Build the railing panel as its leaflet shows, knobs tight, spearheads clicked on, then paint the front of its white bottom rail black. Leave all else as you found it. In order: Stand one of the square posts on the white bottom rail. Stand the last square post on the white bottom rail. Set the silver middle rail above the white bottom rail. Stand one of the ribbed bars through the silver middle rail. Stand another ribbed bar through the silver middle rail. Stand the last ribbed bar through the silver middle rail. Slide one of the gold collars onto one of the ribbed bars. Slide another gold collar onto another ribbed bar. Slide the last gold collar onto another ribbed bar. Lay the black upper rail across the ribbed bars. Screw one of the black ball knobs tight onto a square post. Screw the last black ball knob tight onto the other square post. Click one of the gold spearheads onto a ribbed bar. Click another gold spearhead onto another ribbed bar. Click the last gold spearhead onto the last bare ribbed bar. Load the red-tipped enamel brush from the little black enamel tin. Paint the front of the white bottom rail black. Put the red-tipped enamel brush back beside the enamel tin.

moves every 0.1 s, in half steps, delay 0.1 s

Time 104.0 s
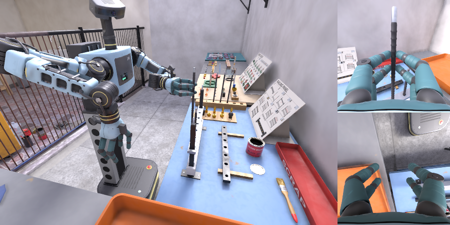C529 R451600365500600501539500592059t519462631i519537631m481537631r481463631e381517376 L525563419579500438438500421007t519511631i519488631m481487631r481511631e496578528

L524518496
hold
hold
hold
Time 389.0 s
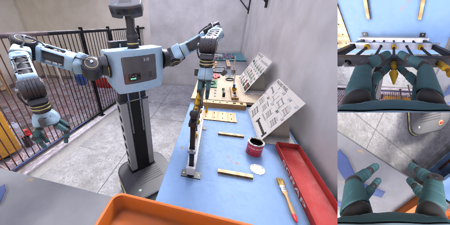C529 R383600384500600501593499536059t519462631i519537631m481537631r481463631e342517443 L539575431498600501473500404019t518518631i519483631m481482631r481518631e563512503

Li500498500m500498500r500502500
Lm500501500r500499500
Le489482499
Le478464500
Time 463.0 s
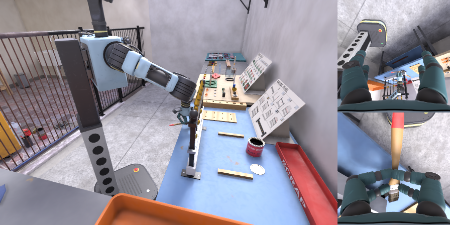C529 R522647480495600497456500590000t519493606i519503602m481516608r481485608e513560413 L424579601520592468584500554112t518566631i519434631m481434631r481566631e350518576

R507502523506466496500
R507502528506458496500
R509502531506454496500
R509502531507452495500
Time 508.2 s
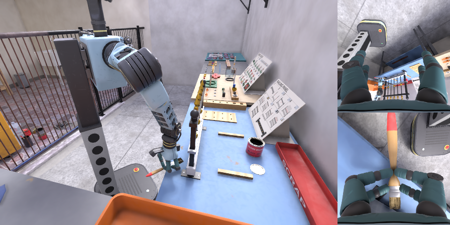C529 R494648391490599495456500590001t519491607i519509608m481518608r481484608e482527360 L425579601520593468585500553112t518566631i519434631m481434631r481566631e351517577

R536498661
R538500662
R539500659
R540498657
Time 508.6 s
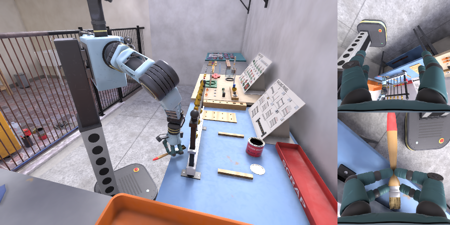C529 R500648415490599495456500590001t519491607i519509608m481518608r481484608e493537368 L425579601520593468585500553112t518566631i519434631m481434631r481566631e351517577

R542498653i500484482
R544498650
R545498648e562544612
R547498647
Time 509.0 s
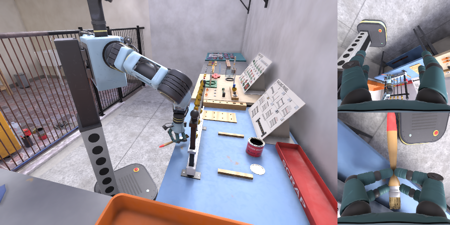C529 R506648437490599495455500589001t519491607i519509608m481518608r481484608e505547382 L425579601520593468585500553112t518566631i519434631m481434631r481566631e351517577

R550498646
R550498641
R547496629
R539498612
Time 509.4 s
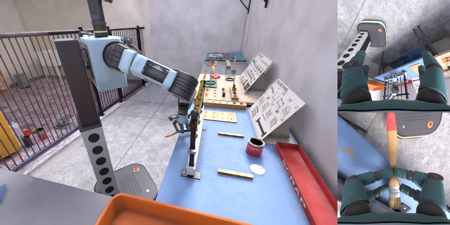C529 R515649462489599495455500590001t519491607i519509608m481518608r481484608e513553401 L425579601520593468585500553112t518566631i519434631m481434631r481566631e351518577

R532496586
R523498564
R515498538
hold
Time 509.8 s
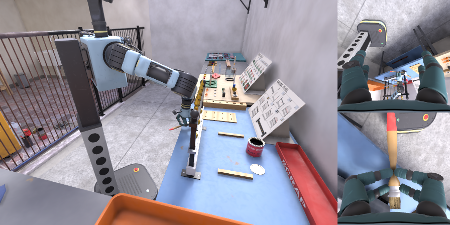C529 R521648478489599495455500590001t519491607i519509608m481518608r481484608e515556415 L425579602520592468585500553112t518566631i519434631m481434631r481566631e350518577

hold
hold
Rt500508496i500484481
hold
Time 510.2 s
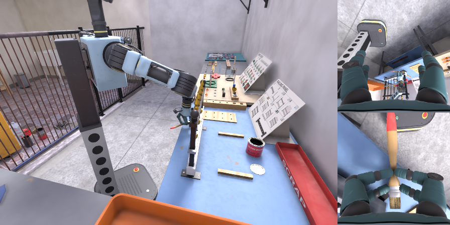C529 R522648480490599495455500590001t519491607i519509608m481518608r481484608e515557417 L425579601520592468585500553112t518566631i519434631m481434631r481566631e350518577

hold
Rt500507493i500491493r500517487
hold
R500498496
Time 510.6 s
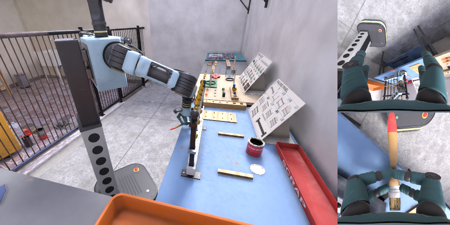C529 R522648480490599495455500589000t519494606i519504603m481518608r481484608e515557417 L425579601520592468585500553112t518566631i519434631m481434631r481566631e350518577

hold
hold
hold
R502500505497488501500
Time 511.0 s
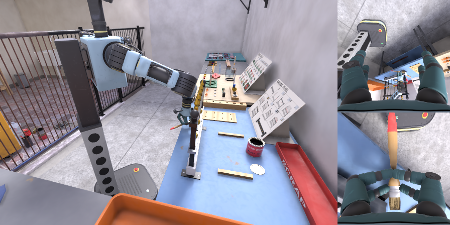C529 R522648480490599495455500589000t519494606i519504604m481518608r481484608e515557417 L425579601520592467585500553112t518566631i519434631m481434631r481566631e350518577

R504500515497476501500
R508502526497464501500
R509502531497456501500
R510502536497450501500e498498555
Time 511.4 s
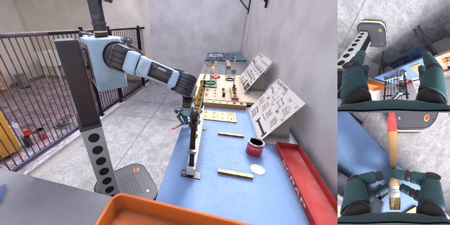C529 R522648482490599493447500585000t519494606i519504604m481518608r481484608e515557420 L425579601520592468585500553112t518566631i519434631m481434631r481566631e350518577

R510500538500448500500
R510500538500448500500
R513500537500448500500
R511500536497448501500
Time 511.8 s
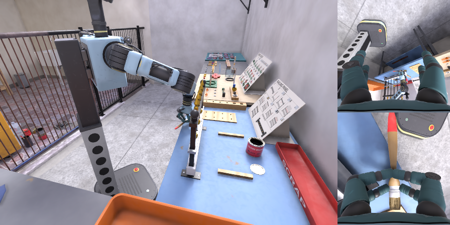C529 R524649488491599490426501568000t519494606i519504604m481518608r481484608e514557428 L425579601520592468585500553112t518566631i519434631m481434631r481566631e350518577

R511500536497448501500
R511502536498448499500
R512506535500452500500
R517512530500464500500
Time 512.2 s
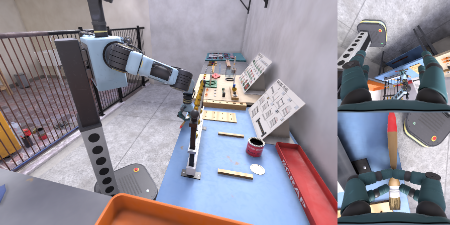C529 R526649494494599486410500544000t519494606i519504604m481518608r481484608e513558436 L425579601520592468585500553112t518566631i519434631m481434631r481566631e350518577

R519518525
R524522520
R521524517
R517524510
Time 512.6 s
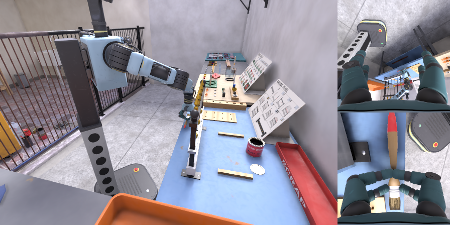C529 R529652499495599485405500530000t519494606i519504604m481518608r481484608e509560443 L425579601520592468585500553112t518566631i519434631m481434631r481566631e350518577

R509522504
hold
hold
R499502497
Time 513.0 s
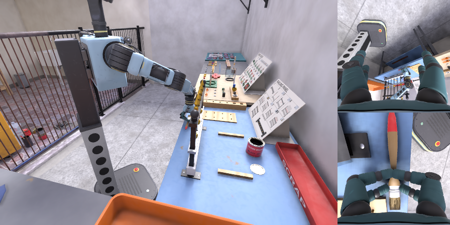C529 R531655500495599485405500530000t519494606i519504604m481518608r481484608e506562448 L425579602520592468585500553112t518566631i519434631m481434631r481566631e350518577

hold
hold
hold
Rt500505495i500494494m500483487r500515488
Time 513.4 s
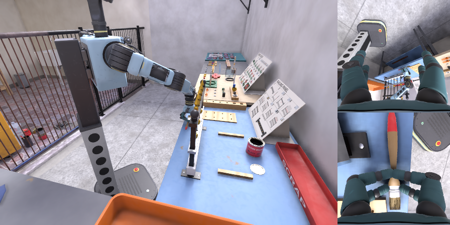C529 R531656500496599485405500530000t519494606i519504604m481518608r481484608e506562448 L425579601520592468585500553112t518566631i519434631m481434631r481566631e350518577

Rt500496500i500504501m500491494r500507495
Rt500485503i500516505m500503500r500496500
Rt500485504i500521506m500507501r500492502
Rt500486503i500517505m500508502r500492502
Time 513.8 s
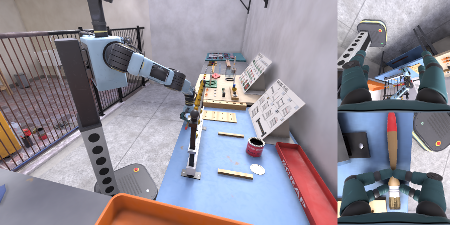C529 R531656500496599485405500530003t519489607i519508605m481519608r481482608e506562448 L425579601520592467585500553112t518566631i519434631m481434631r481566631e350518577

Rr500493501
Rm500502501r500497501
hold
R499492497
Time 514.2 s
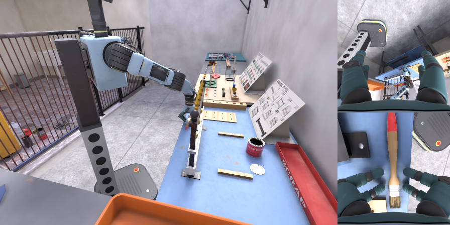C529 R531656500496599486405500530033t519475609i519524610m481525610r481475609e506562448 L425579601520592467585500553112t518566631i519434631m481434631r481566631e350518577

R499480497
R500466500505498498500r500501500
R501452503513496495500
R500450504520496494500e538466445
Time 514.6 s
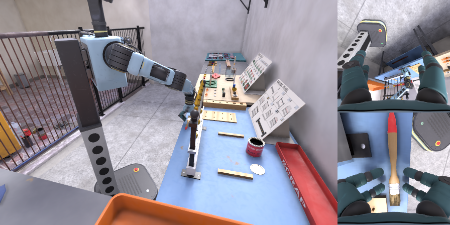C529 R531654500496599486405500530034t519475609i519525610m481525610r481474610e507561446 L425579602520592467585500553112t518566631i519434631m481434631r481566631e350518577

R499452506525496494500
R500464504521496497500
hold
R498490499507498499500
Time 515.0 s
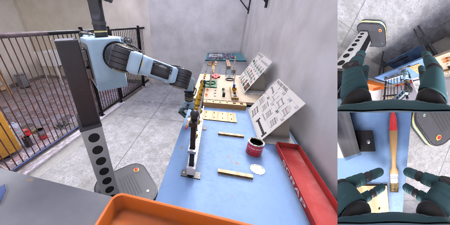C529 R532646502500600497404501527034t519475609i519525610m481525610r481475610e513556438 L425579601520592467585500553112t518566631i519434631m481434631r481566631e350518577

R498496499
hold
hold
hold
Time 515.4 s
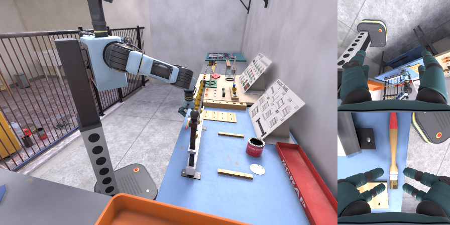C529 R532645502501600500404500527034t519475609i519525610m481525610r481475610e514555436 L425579602520592467585500553112t518566631i519434631m481434631r481566631e350518577

R500516496
R499534493
R499548493499500502500
R498552495
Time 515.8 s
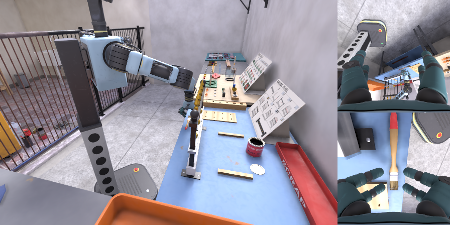C529 R532647502500600500404500527034t519475609i519525610m481525610r481475610e513556436 L425579601520592468585500553112t518566631i519434631m481434631r481566631e350518577

R498548495
R497540496
R500526496
hold
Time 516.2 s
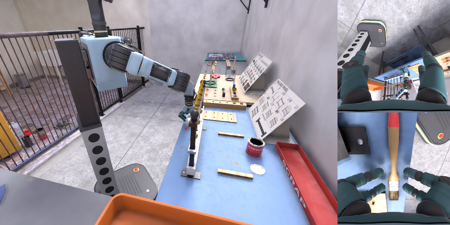C529 R531655501499600499404499527034t519475609i519525610m481525610r481475610e510561439 L425579602520592468585500553112t518566631i519434631m481434631r481566631e350518577

R499504497
hold
hold
Rt500505499i500496499m500496499r500504499
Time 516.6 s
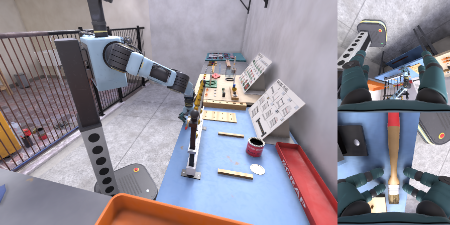C529 R531657501500600500404500527034t519475609i519525610m481525610r481475610e510562440 L425579601520592468585500553112t518566631i519434631m481434631r481566631e350518577

hold
Rt500505500i500496500m500496500r500505500
Rt500505500i500495500m500495500r500505500
Rt500505500i500495500m500495500r500505500
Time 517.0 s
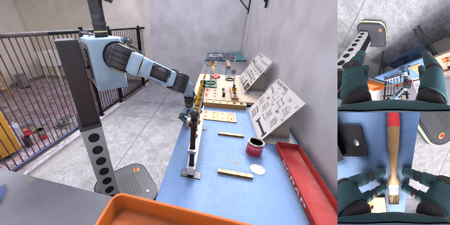C529 R531657501500600500404500527026t519480609i519521609m481522609r481479609e510562440 L425579601520592467585500553112t518566631i519434631m481434631r481566631e350518577

Rt500505500i500495500m500495500r500505500
Rt500505500i500495500m500500499r500500499
Rt500505500i500495500m500501499r500500499
Rt500505500i500495500
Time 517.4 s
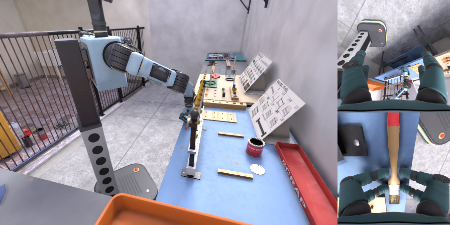C529 R531657501500600500404500527014t519486609i519516609m481519610r481482610e510562440 L425579601520592468585500553112t518566631i519434631m481434631r481566631e350518577

Rt500505500i500495500
Rt500505500i500495500
Rt500502498i500496497m500495497r500505497
Rt500506494i500489491m500487492r500513492
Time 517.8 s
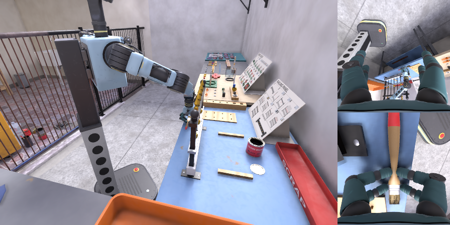C529 R531657501500600500404500527005t519491610i519512610m481521609r481481609e510562440 L425579601520592467585500553112t518566631i519434631m481434631r481566631e350518577

Rt500510490i500483484m500481486r500518486
Rt500511490i500483484m500481486r500518486
Rt500509492i500485487r500518486
hold
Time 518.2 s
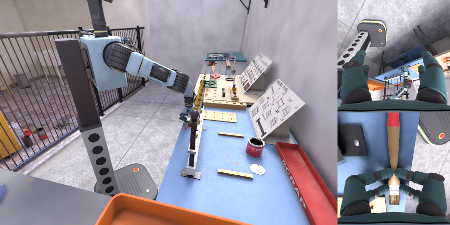C529 R531657501500600499404500527001t519492607i519509607m481518608r481483608e510562440 L425579601520592468585500553112t518566631i519434631m481434631r481566631e350518577

hold
hold
hold
R499492497
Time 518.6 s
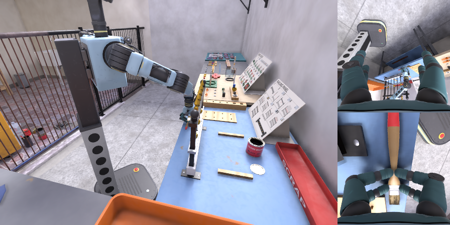C529 R531657501500600499404500527001t519492607i519509607m481518608r481483608e510562440 L425579601520592467585500553112t518566631i519434631m481434631r481566631e350518577

R499486497
R501480498
R500476500
R501468498
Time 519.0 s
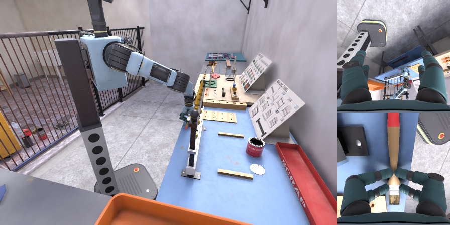C529 R531655501500600500404500527001t519492607i519509607m481518608r481483608e510561439 L425579601520592467585500553112t518566631i519434631m481434631r481566631e350518577

R499462497
R499458497
R498460499
R499472497
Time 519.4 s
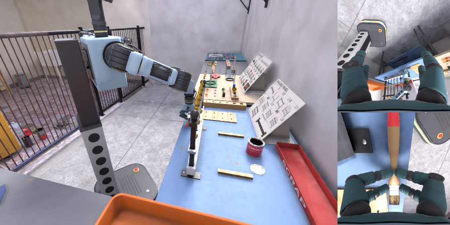C529 R532650501500600500404500527001t519492607i519509607m481518608r481483608e512558437 L425579601520592467585500553112t518566631i519434631m481434631r481566631e350518577

hold
hold
R499496497
hold
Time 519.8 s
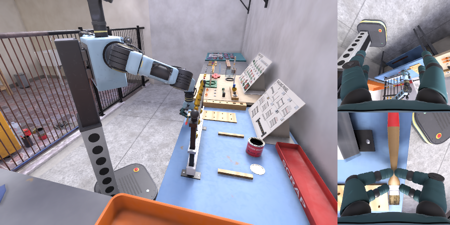C529 R531647501500600500404500527001t519492607i519509607m481518608r481483608e513557436 L425579601520592467585500553112t518566631i519434631m481434631r481566631e350518577

hold
Rt500509493i500486488r500518485
hold
hold
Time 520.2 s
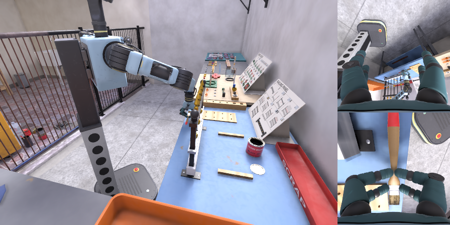C529 R531647501500600500404500527001t519492607i519509607m481518608r481483608e513557435 L425579601520592467585500553112t518566631i519434631m481434631r481566631e350518577

R494498488500510500500
R490496480500522500500e508492484
R481492466499538502500
R477490456499548502500
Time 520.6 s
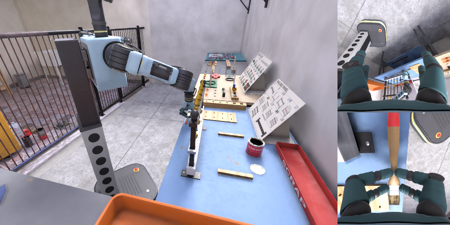C529 R531647500500600499405500530001t519492607i519509607m481518608r481483608e514557434 L425579602520592467585500553112t518566631i519434631m481434631r481566631e350518577

R471488449498556504500
R471488444498560504500
R470488443496562503500
R470490443496562503500
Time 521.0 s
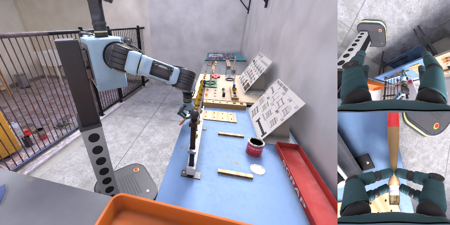C529 R527645493499600499417499555001t519492607i519509607m481518608r481483608e515555427 L425579601520592467585500553112t518566631i519434631m481434631r481566631e350518577

R470490446496562503500
R472490447496560503500
R480494455498552504500
R487502463498540504500e499496471
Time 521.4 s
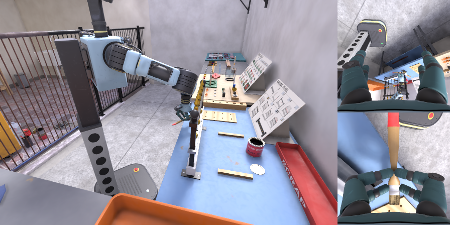C529 R523643485498600498440500580001t519492607i519509607m481518608r481483608e516555418 L425579601520592467585500553112t518566631i519434631m481434631r481566631e350518577

R498514472499526502500
R507520481
R509518486
hold
